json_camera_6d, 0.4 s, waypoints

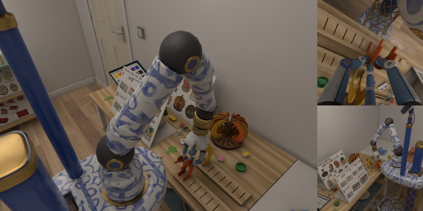R 132 230 865, -15 87 46, -60 -45 66, 2, tips 0 -11 146, 5 4 147, -8 5 146. Base. Camera 821, -6 -80 -60
{"arm": {"position": [0.132, 0.230, 0.865], "rotation": [-0.786, 0.179, -0.592, -0.599, -0.454, 0.659], "gripper": 0.002, "thumb": [0.000, -0.011, 0.146], "index": [0.005, 0.004, 0.147], "middle": [-0.008, 0.005, 0.146]}, "base": [0.000, 0.000, 0.000]}

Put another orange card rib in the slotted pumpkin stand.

{"arm": {"position": [0.132, 0.222, 0.859], "rotation": [-0.786, 0.179, -0.592, -0.599, -0.454, 0.659], "gripper": 0.041, "thumb": [0.000, 0.022, 0.124], "index": [-0.028, -0.016, 0.112], "middle": [0.028, -0.016, 0.112]}, "base": [0.000, 0.000, 0.000]}
